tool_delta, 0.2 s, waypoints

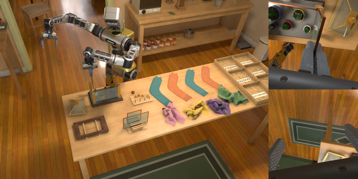R -720 1133 1703, -10 96 -27, 78 25 57, 110. L -305 1149 1351, 0 100 0, -97 0 -26, 3. Base. Camera 1449, 2 69 72, 100 -3 0

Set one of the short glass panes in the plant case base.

R500500500500500500500 L485515524499500490497 B499500500
